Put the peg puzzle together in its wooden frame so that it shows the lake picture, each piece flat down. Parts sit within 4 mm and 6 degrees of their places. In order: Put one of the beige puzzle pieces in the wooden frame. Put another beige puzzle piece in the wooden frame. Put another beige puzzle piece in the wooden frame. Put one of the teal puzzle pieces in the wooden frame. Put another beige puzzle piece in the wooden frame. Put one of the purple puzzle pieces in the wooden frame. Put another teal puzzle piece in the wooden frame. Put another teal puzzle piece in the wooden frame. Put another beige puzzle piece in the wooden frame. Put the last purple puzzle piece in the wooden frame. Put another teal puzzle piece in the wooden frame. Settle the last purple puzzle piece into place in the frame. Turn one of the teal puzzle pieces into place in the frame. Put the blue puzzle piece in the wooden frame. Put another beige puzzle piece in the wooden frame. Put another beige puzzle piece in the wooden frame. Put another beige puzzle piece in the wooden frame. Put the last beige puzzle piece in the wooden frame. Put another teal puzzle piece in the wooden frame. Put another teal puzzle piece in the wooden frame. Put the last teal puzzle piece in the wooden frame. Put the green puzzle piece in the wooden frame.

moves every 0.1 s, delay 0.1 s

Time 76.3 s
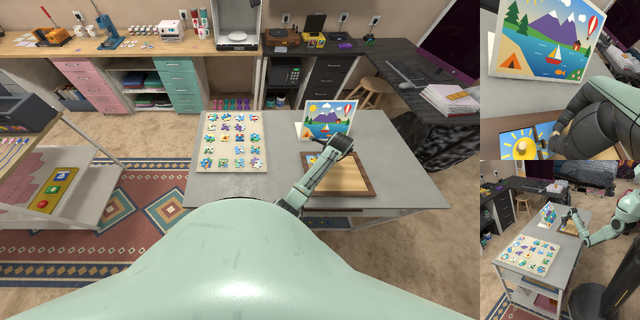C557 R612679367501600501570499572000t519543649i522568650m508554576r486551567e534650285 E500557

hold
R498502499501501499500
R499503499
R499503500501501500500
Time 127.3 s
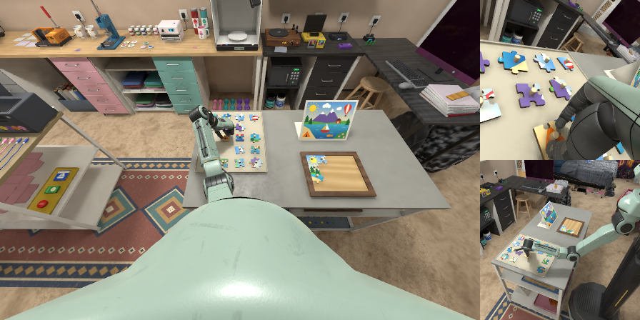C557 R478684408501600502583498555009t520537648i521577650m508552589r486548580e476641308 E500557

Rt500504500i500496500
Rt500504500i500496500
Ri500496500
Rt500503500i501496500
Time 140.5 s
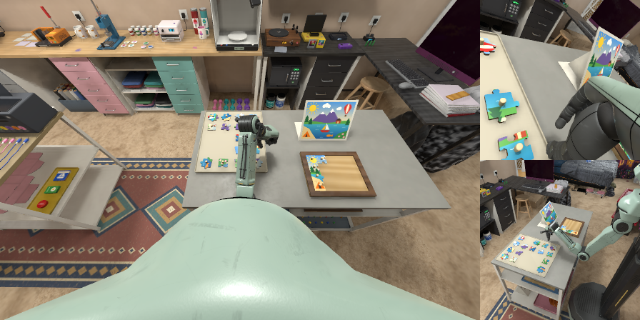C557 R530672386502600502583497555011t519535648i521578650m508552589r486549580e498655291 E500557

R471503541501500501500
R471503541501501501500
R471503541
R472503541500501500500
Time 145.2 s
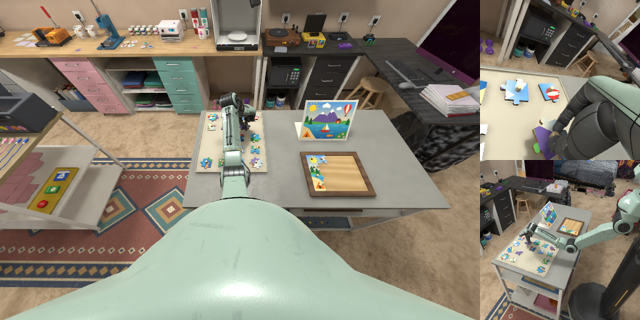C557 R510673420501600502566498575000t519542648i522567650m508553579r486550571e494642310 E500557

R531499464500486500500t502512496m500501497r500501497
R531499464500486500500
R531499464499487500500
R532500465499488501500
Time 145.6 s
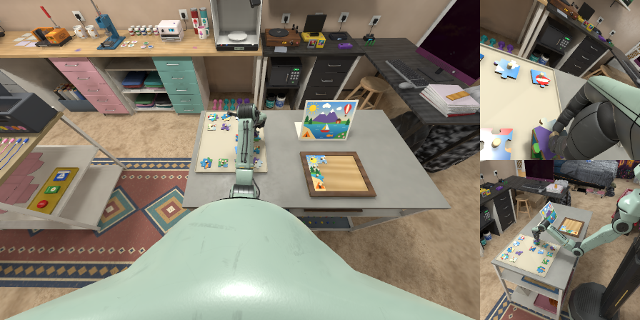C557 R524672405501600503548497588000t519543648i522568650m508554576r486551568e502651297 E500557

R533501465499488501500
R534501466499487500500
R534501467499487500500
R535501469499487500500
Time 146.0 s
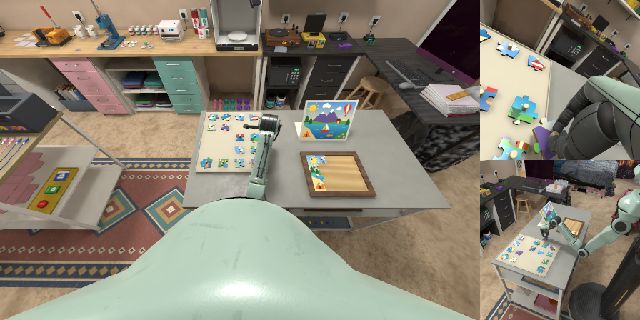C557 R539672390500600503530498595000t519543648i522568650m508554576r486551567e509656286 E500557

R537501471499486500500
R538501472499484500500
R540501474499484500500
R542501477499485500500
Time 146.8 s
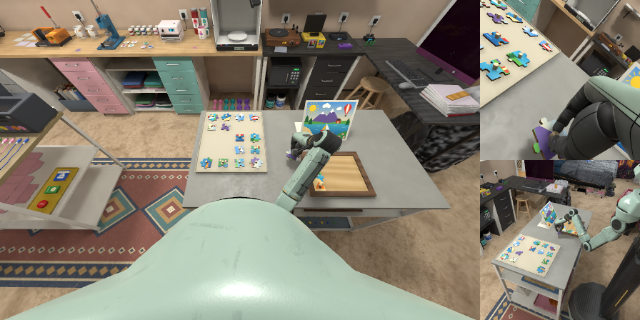C557 R575672369499600502486498599000t519543648i522568650m508554576r486551567e531652282 E500557

R545502483499488500500
R544502484500487500500
R542503485500486500500
R541504485500485499500
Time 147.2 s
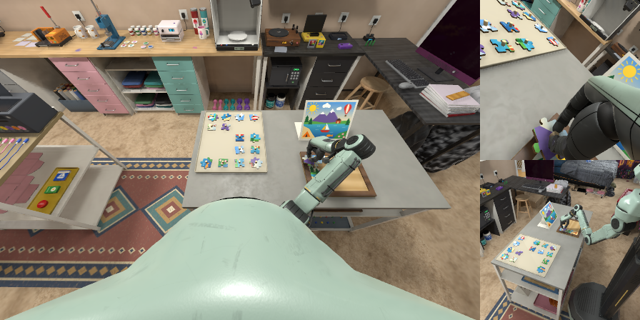C557 R595673362498600502467498594000t519543648i522568650m508554576r486551567e546644283 E500557

R535504488500486499500
R524504492500487500500
R514503495500489500500
R506503497499492499500
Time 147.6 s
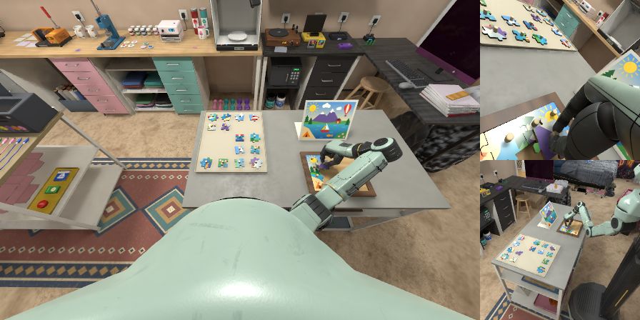C557 R608675358497600502447497585000t519543648i522568650m508554576r486551567e557635286 E500557

R502504499500494499500t503511497r500501500
R499507500500497499500
R499508500
R498508500
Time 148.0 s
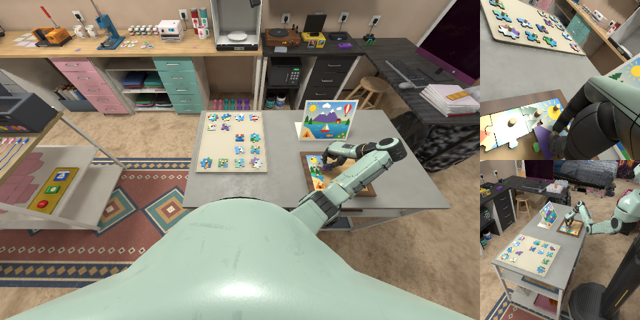C557 R609677358498600501441498581000t520543648i522567650m508554576r486552567e558633286 E500557

R498507500
R498506500
R498504500
hold
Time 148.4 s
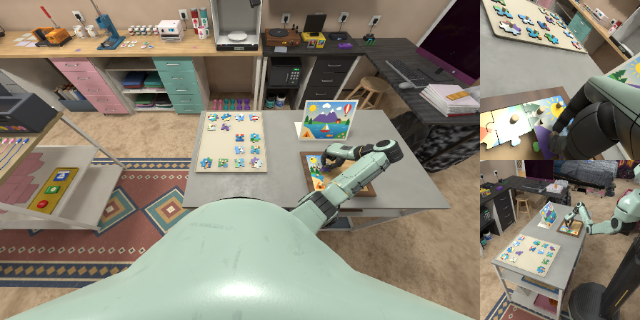C557 R609680358498600501442498581000t520543648i522567650m508554576r486552567e558634286 E500557

hold
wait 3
R498500499
hold
hold
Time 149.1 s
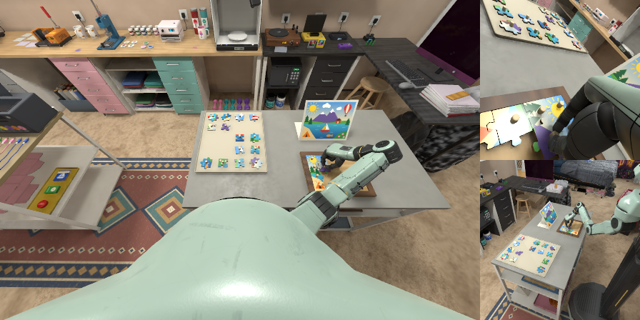C557 R609680357498600501442498581000t520543648i522567650m508554576r486552567e558634286 E500557

hold
R499500500500499500500
R499500501501498501500
R499500501
R500500501501499500500
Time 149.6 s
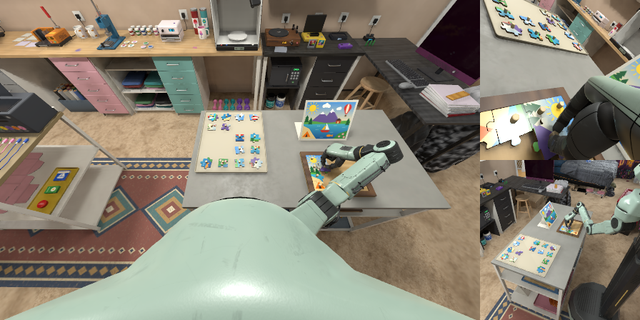C557 R609680358497600502440497580000t520543648i522567650m508554576r486552567e558633286 E500557

R499500500501499500500
R499500500501499501500
hold
R499500500501499500500
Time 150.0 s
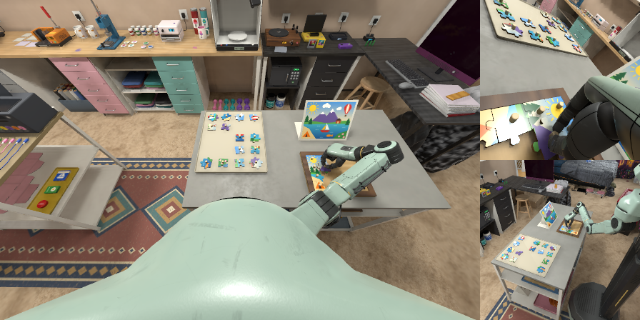C557 R609680358496600503439495579000t520543648i522567650m508554576r486552567e559632286 E500557

hold
hold
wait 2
R498500500500501500500
R498501500
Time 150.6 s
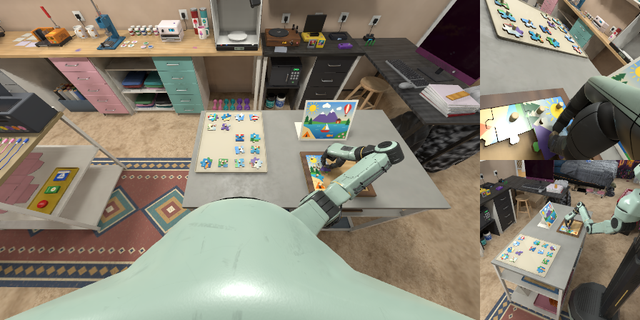C557 R609680358496600504439495579000t520543648i522567650m508554576r486552567e559632286 E500557

R499503500
R499503500
R498502500
R498502500
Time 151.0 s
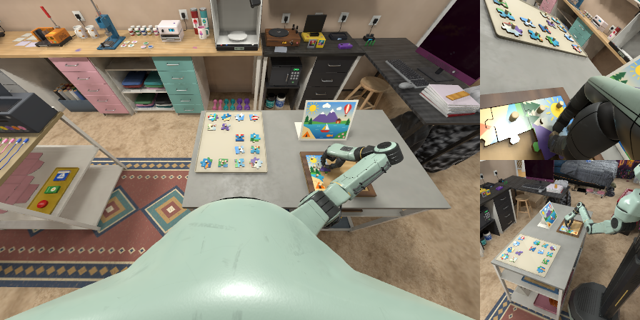C557 R610681358496600504439495579000t520543648i522567650m508554576r486552567e559633286 E500557

R498502499
hold
R498502499
hold
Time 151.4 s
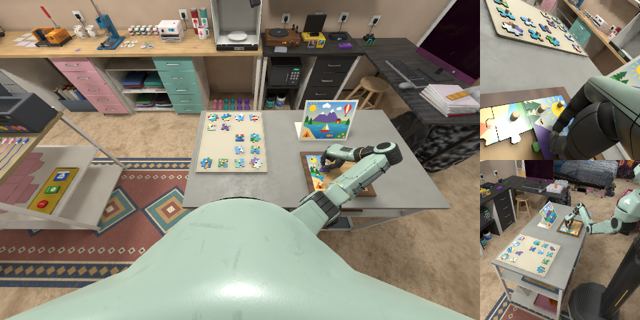C557 R609681358496600504439495579000t520543648i522567650m508554576r486552567e559633286 E500557

R499502500
hold
R498501500
R498501500
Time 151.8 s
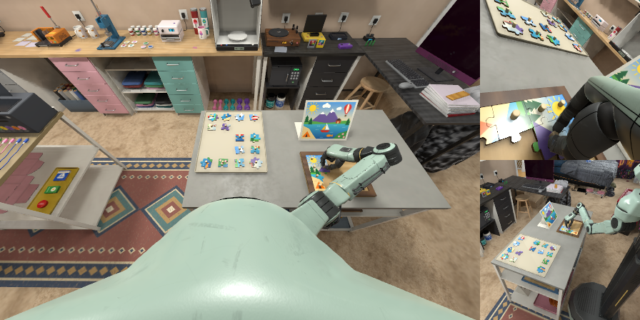C557 R610682358496600504439495579000t520543648i522567650m508554576r486552567e559633286 E500557

R498502500
hold
hold
R498500500
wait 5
R499501500
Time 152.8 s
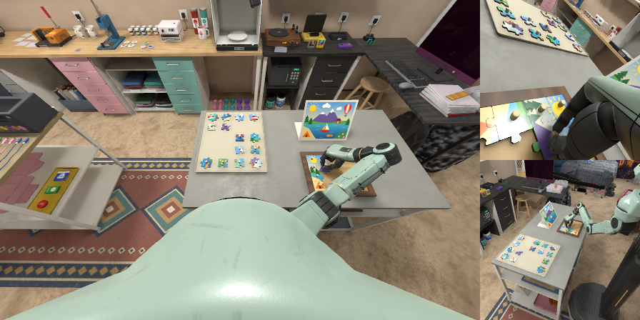C557 R609682358496600504439495579000t520543648i522567650m508554576r486552567e559633286 E500557

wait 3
R499501500
hold
hold
Rt501509498i501492498
Rt500503499i500497499
Rt500499500i500500499
Ri500500499
Rt500499500i500501500
hold
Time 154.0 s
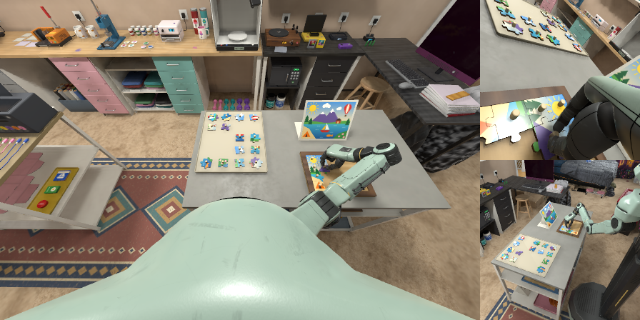C557 R610682358496600504439495579002t520541648i522570650m508554576r486552567e559633286 E500557

Rt501497500i500503500
Rt500493500i499508500m500499503r500499503
Ri499507500m500500505r500499506
Rt499497500m500497507r500499506
Ri499502500m500499508r500499506
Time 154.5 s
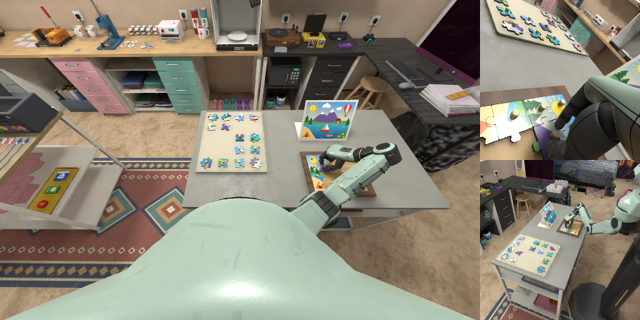C557 R610682358496600504439495579011t520534648i521577650m508552581r486551573e559633286 E500557

Rm500501505r500499505
Rm500502504r500498505
Rm500500503
Rm500500503
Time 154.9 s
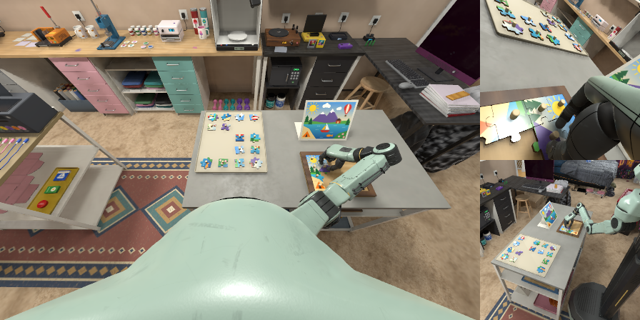C557 R610682358496600504439495579011t520535648i521578650m508553587r486549579e559633286 E500557

Rm500500502r500500501
R498499499m500500502
R498496499
R498493500
R498489500
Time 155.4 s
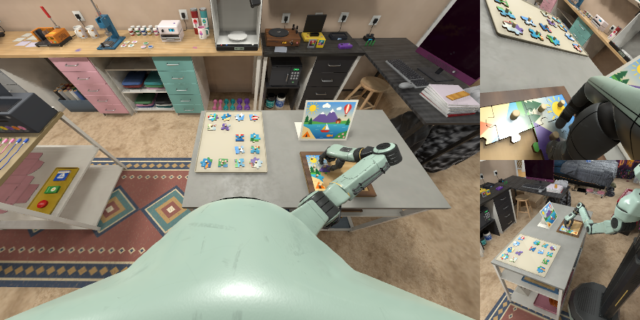C557 R610681358496600504439495579011t520535648i521578650m508552590r486549580e559633286 E500557

R496486500
R488486501499499500500
R476489502499497500500
R463493503500497499500
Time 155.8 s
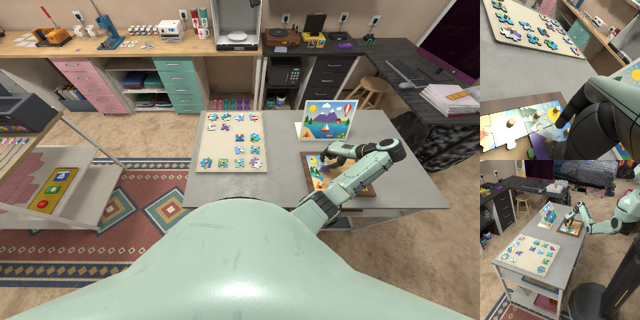C557 R606675359496600503438495579011t519535648i521578650m508552590r486549580e557634287 E500557

R453496504499498500500
R449498504499498500500
R449499505500497500500
R450500505
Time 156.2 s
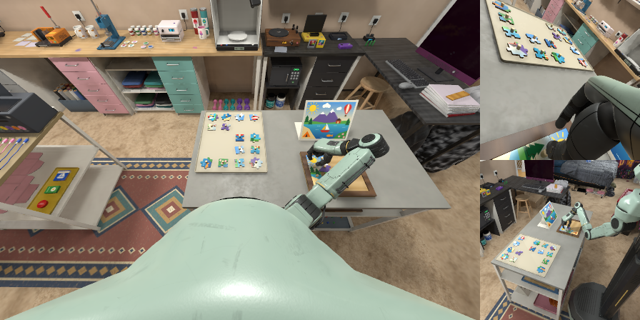C557 R587673360498600503435496576011t519535648i521578650m508552590r486549580e544644285 E500557

R450500504499498501500
R449500504499497501500
R449500505
R449501504500498500500
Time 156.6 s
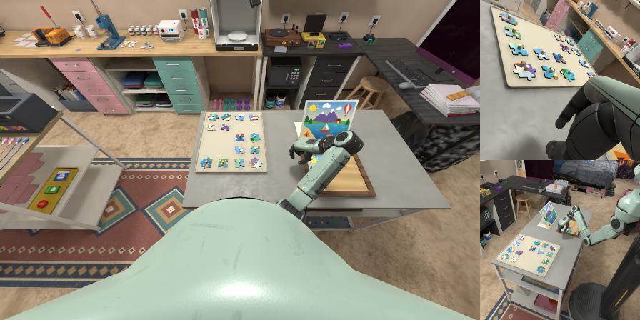C557 R565672362498600502433497574011t519535648i521578650m508552590r486549580e532651283 E500557

R449502504499497500500
R450502505
R450502505500498501500
R450503504500498501500
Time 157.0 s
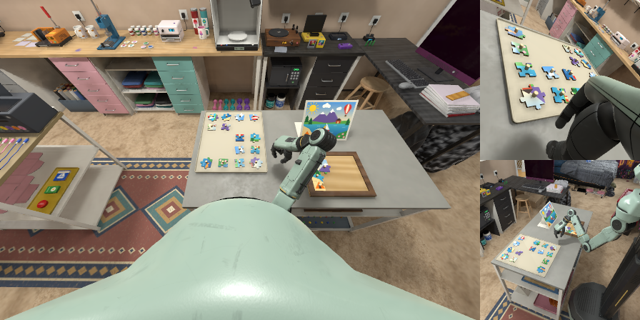C557 R543672364498600501431498572011t519535648i521578650m508552590r486549580e521656281 E500557

R450503504500498501500
R450503504500498500500
R451504505500498500500
R451505504500497500500
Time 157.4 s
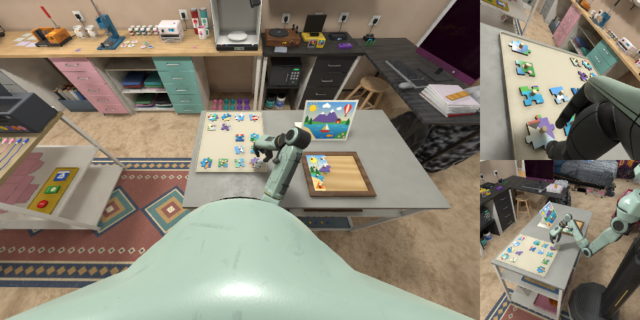C557 R521673365499600501428498570011t519535648i521578650m508552590r486549580e511659279 E500557

R453506504500497501500
R460507503500498501500
R468508503500498500500
R478512502500498500500
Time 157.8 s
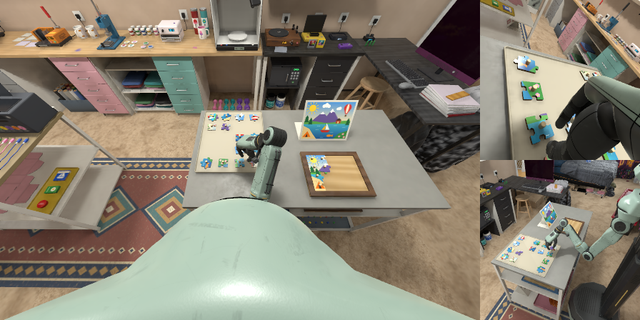C557 R502675367499600501426499567011t519535648i521578650m508552590r486549580e505660277 E500557

R488515501
R495514500500499501500
R498513500
R499511500
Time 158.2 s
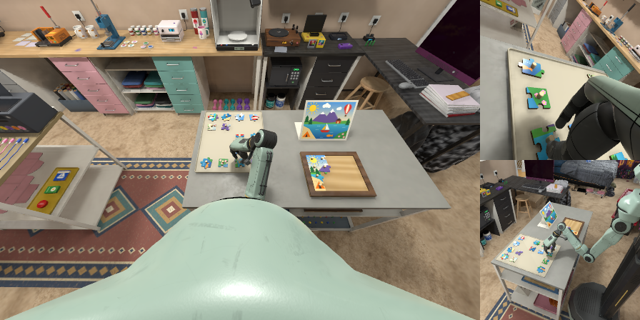C557 R497681367498600500425499566011t519535648i521578650m508552590r486549580e503661275 E500557

R500509500
R499507501
R499505501
R499503500
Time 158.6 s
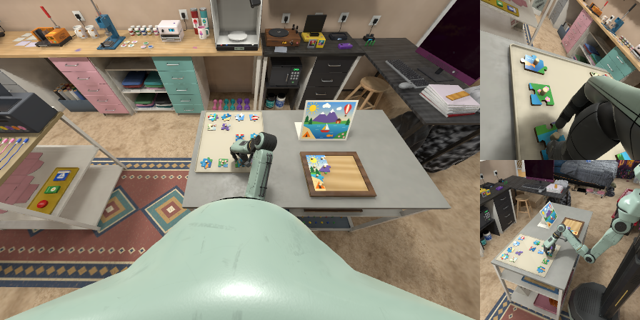C557 R497684367498600500425498566011t519535648i521578650m508552590r486549580e503662274 E500557

hold
hold
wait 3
R499502501
hold
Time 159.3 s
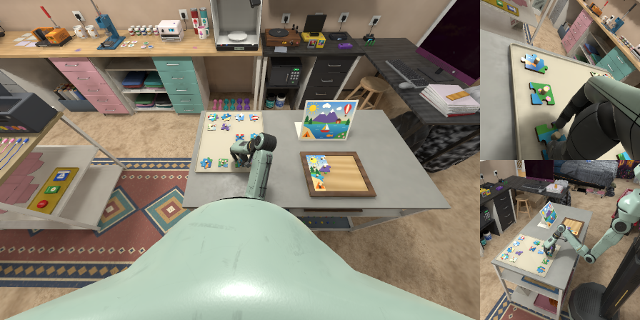C557 R497685367498600500425498566011t519535648i521578650m508552590r486549580e503662274 E500557

hold
hold
R500500501t500503500i500498500
R500499501501500499500t500504500i500496500
Rt500504500
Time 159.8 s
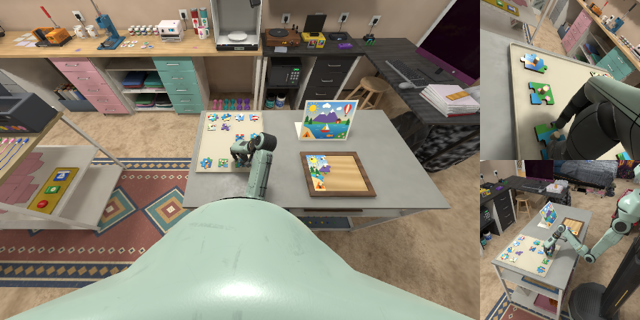C557 R498684368499600501425498566008t520537648i521576650m508552590r486549580e503662274 E500557

R499501500t500504500i501496500
Rt500503500i501496500
Rt500503500
Rt500503500i500496500
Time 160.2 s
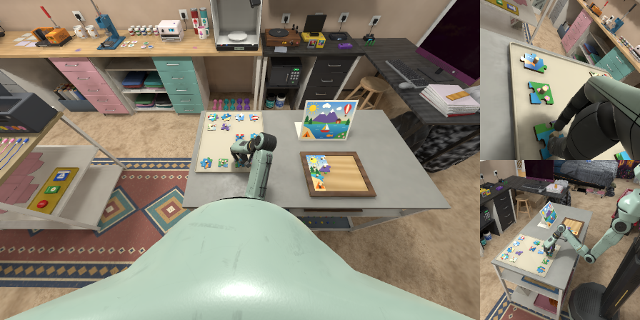C557 R498684368499600501425498566002t520541648i522572650m508552590r486549580e503662274 E500557

Rt500504500i500496500
R499498500i500496500
R499494500t500503499i500497499m500500499r500500499
R499489500t500508497i501493497m500500497r500500497
